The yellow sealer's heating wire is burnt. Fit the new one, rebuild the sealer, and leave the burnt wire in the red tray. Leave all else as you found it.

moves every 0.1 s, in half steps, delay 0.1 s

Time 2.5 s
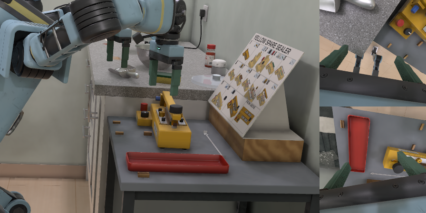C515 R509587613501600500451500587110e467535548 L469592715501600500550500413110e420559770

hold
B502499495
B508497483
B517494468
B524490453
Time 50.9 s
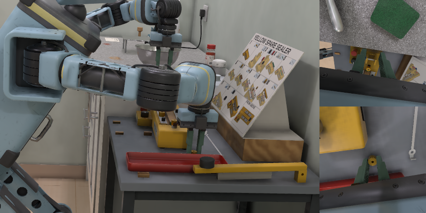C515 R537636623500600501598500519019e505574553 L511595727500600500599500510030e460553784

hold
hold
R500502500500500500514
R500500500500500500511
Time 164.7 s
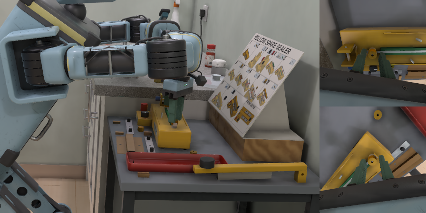C515 R521617642500600500469500405030e509558566 L517618695501600500507500400030e484564764

R498502501501386502500 L500502500498386501500
R500500500501386502500e502506499 L500500500499386498500e498492501
R500500500500384500500 L500500500500382500500
R500500500500384500500 L500498500500384500500
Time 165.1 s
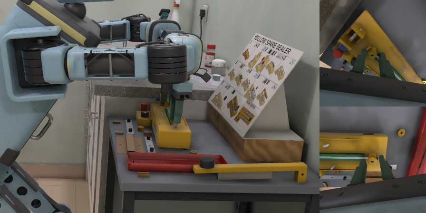C515 R521617642500600500553500415030e509561566 L517619695501600500581499441030e484563764

R500500500500386500500 L500498500499386498500
R500500500501386502500 L500500500499386498500e497488503
R500500500501386502500 L500500500498386501500
R500500500500386500500 L500500500498386501500
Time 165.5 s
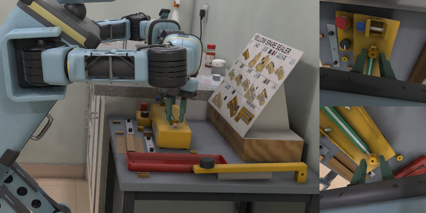C515 R521617642500600501599500485030e509563566 L517618695501600500597499523030e484562764

R500500500500384500500e501506502 L500502500500384500500
R501500502500384500500 L500500500500384500500e499490498
R500500500500384500500 L500500500500384500500
R500500500501386502500 L500498500500386500500
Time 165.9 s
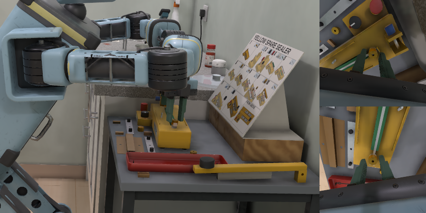C515 R521617642501600500575499566030e510565566 L517618695501600500545500589030e484560764

R500500500500384503500e501506502 L500500500500384500500
R500500500500384500500 L500500500500384500500
R498500501500384500500 L500500500500384500500e499488498
R500500500500386500500e500502500 L500500500500386500500
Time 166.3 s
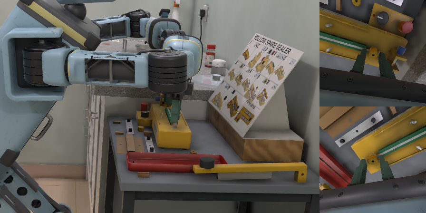C515 R521617642500600500509500600030e510566566 L517619695501600500471500596030e484560764

R500500500500386500500 L500500500500386500500
R500500500500386500500 L500500500499386498500
R500502500500388500500 L500500500500388500500
R500498500500410500492 L500498500500410500492
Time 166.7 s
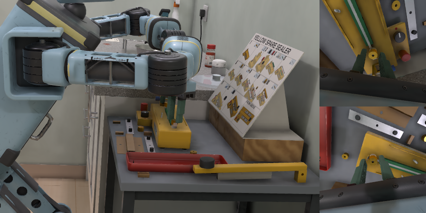C515 R521617642500600500430500571030e510567566 L517619695501600500408501540030e483557764

R500500500498490501500e500494500 L500500500500490500500
R500500500500572500488 L500500500500572500490
R500500500500608500500 L501500502500608500500e500502500
R500500500500614500500 L501500502500614500500
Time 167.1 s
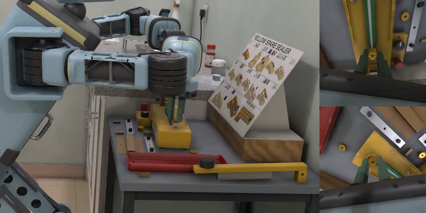C515 R521617642500600500422500563020e510567566 L517618695501600500404501529020e483558764

R500500500500614500500 L501500502502614499500
R502500499500614500500e500490503 L503500500502614499500
R502500499499616498500 L503500500500614500500
R502500499499618498500 L503500500500616500500e500506500
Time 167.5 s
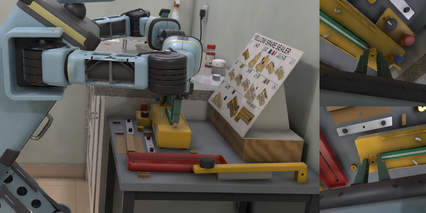C515 R521617642500600501496499600020e510566566 L516618695501600500459500591020e483559764

R502500499500616500500 L504500499500616500500
R502500499500614500500e499490498 L504500499499616498500
R500500497500616500500 L503500497499616498500e502504499
R500500497499618498500 L503500497499618498500
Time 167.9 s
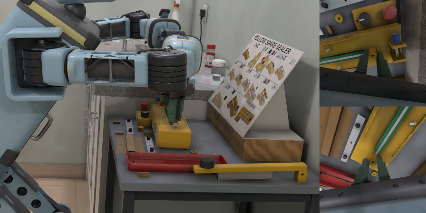C515 R521617642500600501574499567020e510564566 L516618695500600500543500590020e484561764

R500500497497616500500 L503500497499616498500
R500500497500614500500 L503500497499616498500e500502500
R500500497500614500500 L502500496499614498500
R500500497497614500500e499486498 L502500496500614500500
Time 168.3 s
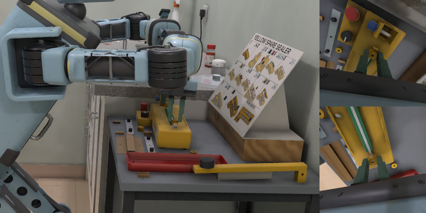C515 R521617642500600501597500476020e509563566 L517619695501600500599499514020e484562765

R500500497497614500500 L502500496500616500500
R499500496500616500500 L500500497500616500500e502506499
R497500497500618500500 L499500496500616500500
R497500497497616500500 L499500496500616500500
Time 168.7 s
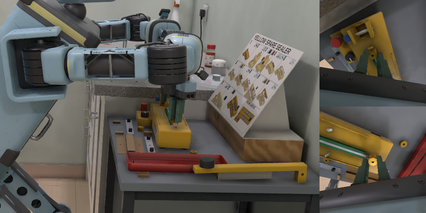C515 R521617642500600501544501410020e509560566 L517619695501600501575500433020e484564764

R499500498498612501500e499486506 L499500496500614500500e502506499
R499500498498614501500 L497500497500614500500
R499500498499614498500 L497500497500614500500e500502500
R499500498499612498500 L499500498501614502500
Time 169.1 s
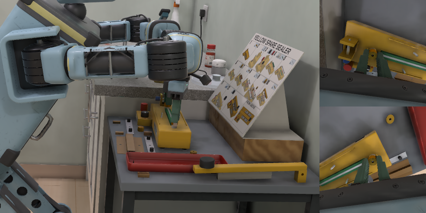C515 R521617642500600501461501408020e509558566 L517619695502600500499500400020e484565765

R499500498500600500500 L499500498501600502500
R499500498500558500500 L499500498501558502500
hold
R499500498498502501500
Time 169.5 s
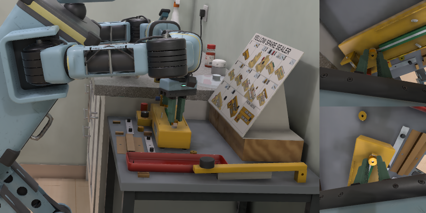C515 R521617642501600501417501444020e509557566 L517619695501600500444501417020e484566764

hold
hold
R499500498500452500514e500498500 L497500500500452500515e500494500
R499500498500404500510 L498500501500404500510
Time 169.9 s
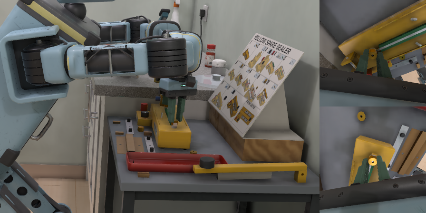C515 R521617642500600500419501441020e509557566 L517619695501600500448500415021e484566764

R500498500501386502500 L500500500500388500500
R501498502500386503500 L502500499500388500500e498488501
R501500502500388500500 L500500500500386500500
R500500500500388500500 L500498500499386498500
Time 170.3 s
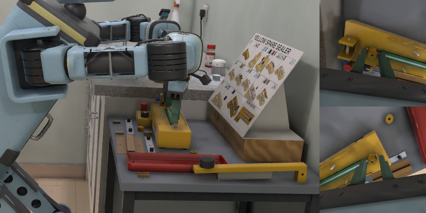C515 R521617642500600501501501400030e509559566 L517618695501600500539500408030e484564764

R499502498500384500500 L500500500500386500500
R500500500500384500500e501504502 L500500500500384500500
R500500500500384500500 L500500500500384500500e498490501
R500500500501384502500 L500500500499384498500
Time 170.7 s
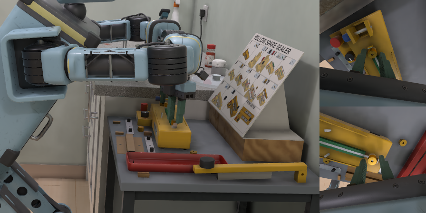C515 R521617642500600500569500428030e509561566 L517619695501600500591499459030e484564764

R500500500501386502500 L500500500499384498500
R500500500500388500500 L500500500498386501500
R500498500500386500500 L500500500498386501500e498490501
R500500500500382500500e500502500 L500500500500384500500
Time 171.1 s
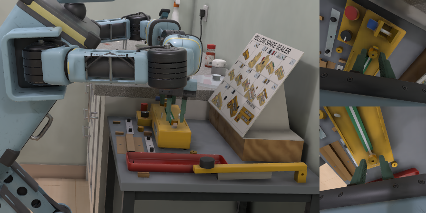C515 R521617642500600500600500506030e509563566 L517619695500600500590500544030e484563764

R500500500501384502500 L500500500502384499500
R500500500501384502500 L500498500500384500500
R500502500500384500500 L500500500500386500500
R501500502500384500500 L501500502499384498500
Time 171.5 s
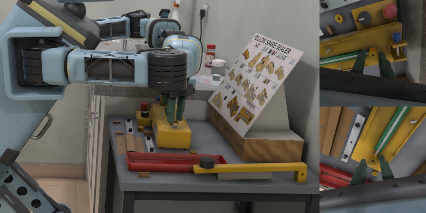C515 R521617642500600501550499586030e510565566 L517618695501600500515500599030e484560764

R500500500500382500500e501502502 L500500500499382498500e500490500
R500500500500386500500 L500500500500384500500
R500500500500386500500 L500500500500386500500
R500500500500386500500 L500500500500386500500e499488498
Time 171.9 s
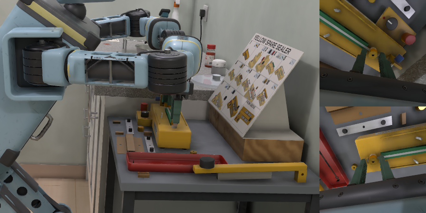C515 R521617642500600501477499597030e510566566 L517618695501600500442501581030e483559764

R500500500500386500500 L500500500498386501500
R500498500500388500500e500500500 L500500500500388500500
R500500500498410501492 L500500500500410500492
R500500500498490501500 L500500500500490500500
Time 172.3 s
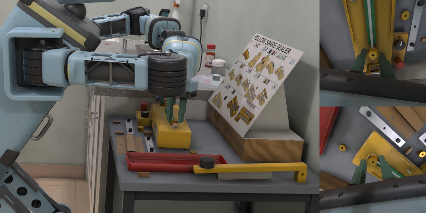C515 R521617642500600500409500542027e510567566 L517618695501600500400501505022e483557764

R500500500500572500484 L500500500500572500489
R500500500500608500500 L500500500500608500500e502506499
R500500500500612500500 L501500502500612500500
R500500500499614498500e499486498 L503500500500614500500
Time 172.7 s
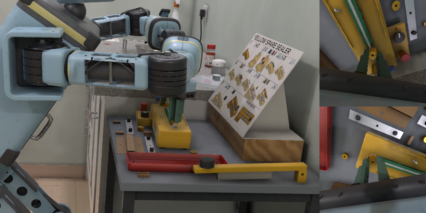C515 R521617642500600500446500584019e510567566 L517619695501600500418501557018e483558764

R500500500499614498500 L503500500500614500500
R502500499499616498500 L503500500502616499500e500502500
R502500499500616500500 L503500500502616499500
R502500499500618500500 L502500499500618500500
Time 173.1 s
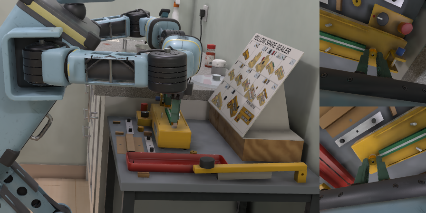C515 R521617642500600501539499592019e510565566 L516619695501600500502500600018e484560764

R502500499499616498500e499490498 L502500499500616500500
R500500497499614498500 L502500499500614500500
R500500497499616498500e499488498 L503500497500616500500e500504500
R500500497500618500500 L503500497500616500500
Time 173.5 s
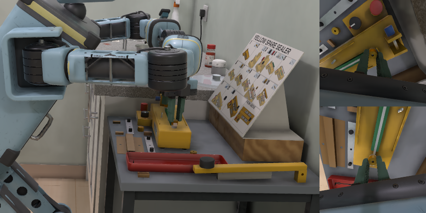C515 R521617642500600501596500529019e510564566 L516619695500600500578499563018e484562764

R500500497500616500500 L503500497499616498500
R500500497500614500500e498488501 L500500497499614498500e502508499
R500500497497612500500 L500500497500612500500
R499500496497614500500 L500500497500614500500e500500500
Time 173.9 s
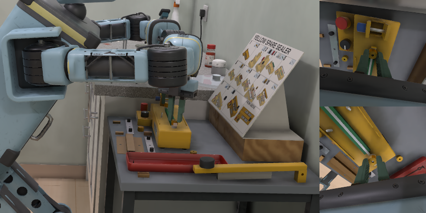C515 R521617642500600501589500455019e509562566 L517619695501600500600499493018e484563764

R499500496500616500500 L500500497500616500500
R497500497500616500500 L500500497500618500500
R497500497498616501500 L500500497500616500500
R499500498498614501500e500486503 L500500497500614500500e502502499
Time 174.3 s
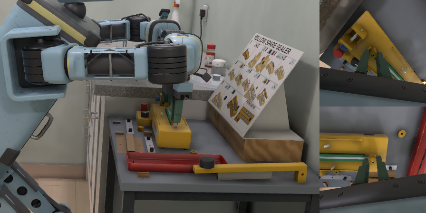C515 R521617642500600501523501403019e509561566 L517619695501600500558500419018e484564764

R499500498498612501500 L500500497500612500500
R499500498497612500500 L499500498500614500500
R499500498497612500500 L499500498500614500500
R499500498500600500500e498486501 L499500498500600500500e502502499
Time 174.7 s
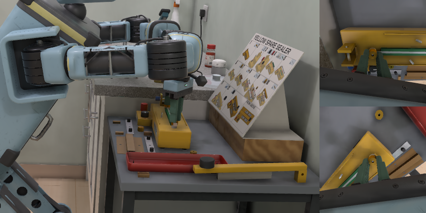C515 R521617642500600500434501425019e509558566 L517619695501600500467500405018e484566765

R499500498500558500500 L499500498500558500500
hold
L500500500500506500500
hold
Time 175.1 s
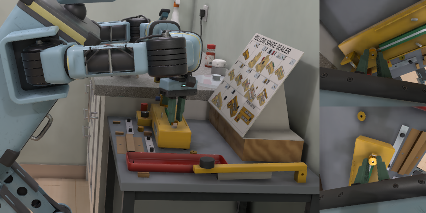C515 R521617642500600501417501444019e509556566 L517619695501600500445500416019e484566765

hold
R499500498500542500500 L500500500500544500500
R499500498500578500500 L500500500502580499500
R500500500500560500500 L500500500502562499500
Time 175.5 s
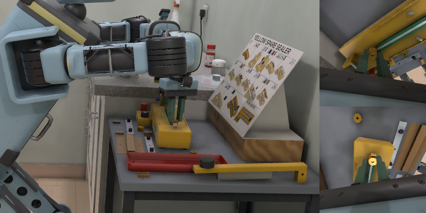C515 R521617642500600501405501469019e508556566 L517619695501600500424501435020e484567765

hold
hold
hold
R500500500500502500514 L500500500500500500515
R500500500500502500511 L500500500500500500510
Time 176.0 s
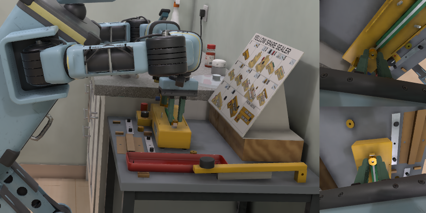C515 R521617642500600501402500478019e508556566 L517619695501600500418501443019e484567765

hold
hold
hold
hold
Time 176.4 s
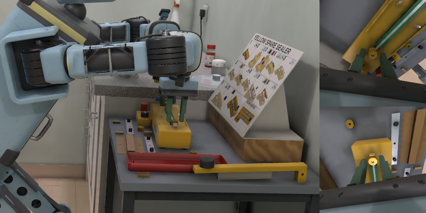C515 R521617642500600501402500479030e508556566 L517619695501600500418501443034e484567765

R500496500 L500496500
R500490500 L500490500
R493484498500480500507 L498478504500480500500e497484503
R479480494498442501500e495490491 L497466513500442500500e492474506
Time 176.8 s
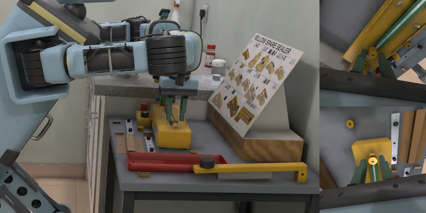C515 R521616642500600501402500479030e508555566 L517618695501600500418501443029e484566765

R467484488498414501500e495496484 L496460524500414500500e485470520
R459496484500402500500e494504479 L495462535498402501500
R453508484500398500500e495514478 L493466542498398501500
R452512485501398502500e495512481 L493466545500398500500
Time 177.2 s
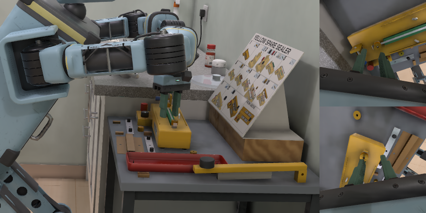C515 R515614640500600500429500430037e507555563 L516610700501600500461500408029e481561768

R453514484501398502500 L492468548500398500500
R455516485500398500500 L492470548498398501500
R455516485500398500500 L492470548498396501500
R453516484498398501500 L492470548501396502500e464482529
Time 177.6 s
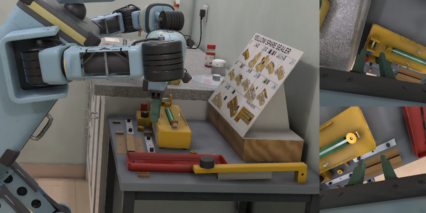C515 R503617636501600501508501400037e506559558 L514602711501600499545499411029e472557777

R456518484500398500500 L492472548501396502500e465482526
R457522486501398502500 L492472548500398500500e466484522
R461528488501398502500 L494478546500400500500e466488522
R466536489500398500500 L494490543498404501500e465492523
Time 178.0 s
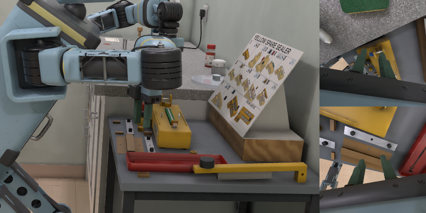C515 R495621632500600501568500427037e506562556 L512596720501600500591499459029e466554781

R475542492500400500500 L495498532498428501500e475500517
R485544494498404501500 L497500515500466500500
R492536496500428500500 L500500503
R497524500500464500500
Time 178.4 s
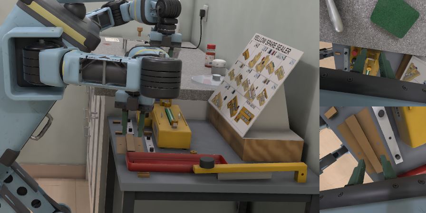C515 R490629631500600500600500493037e506568556 L511595727501600499599500510029e460553784

R500510500
R500504500
hold
hold
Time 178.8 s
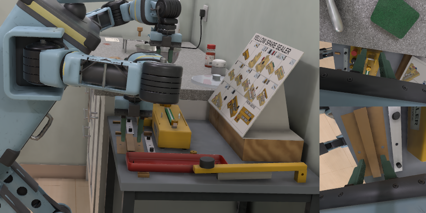C515 R489633630500600500600500509037e506570556 L511595727501600499600499510029e460553784

R500506500e501494502
R500512500
R498514501
R498516501
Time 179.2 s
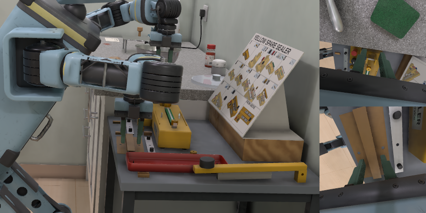C515 R489635631500600500600500509037e506571556 L511595727501600499600499510029e460554784

R501514502
R501508502501500502464
R500502500
hold
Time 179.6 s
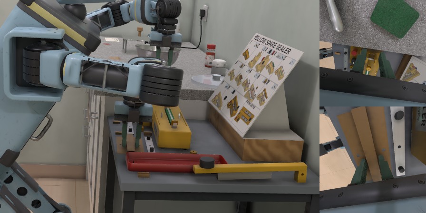C515 R489637631500600501600500509022e506572556 L511595727501600499600499510029e460554784

hold
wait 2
R500494500
R500486500
R500466500
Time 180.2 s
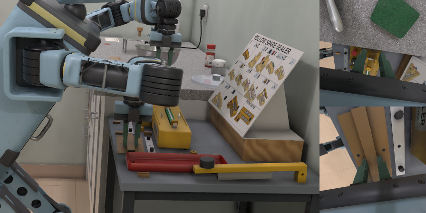C515 R489636631500600501600500509022e506572556 L511595727501600499600500510029e460554784

R501444502
R508420506
R518410516
R538428541e507452538
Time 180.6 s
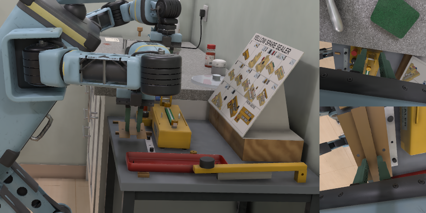C515 R491619632500600501600500509022e506562556 L511595727501600499600499510029e460554784

R560456564
R574478579
R581492584
R581496584500500497500
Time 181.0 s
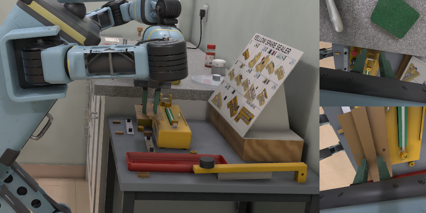C515 R503613646499600500600501509022e509559567 L511595727500600499600500510029e460553784

R576500580
R560510564 L500500500
R543518543
R522518521
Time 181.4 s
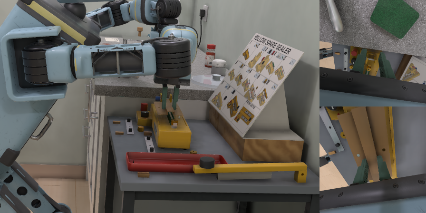C515 R518614663500600500600500509022e513560586 L511595727501600499600499510029e460553784

R508514506
R501508502
hold
hold
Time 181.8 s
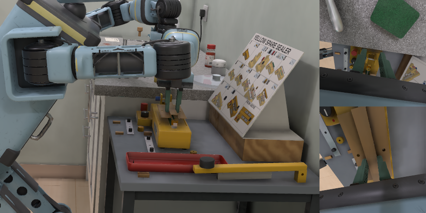C515 R519616664500600501600500509022e513562587 L511595727501600499600499510029e460553784

hold
R500502500
R500506500
R500512500
R500518500
R500518500
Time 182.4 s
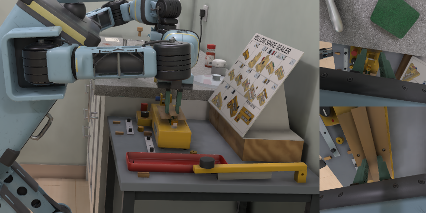C515 R519618664500600500600500509022e513563587 L511595727501600499600499510029e460553784

R500516500
R500512500
R500508500
R500506500
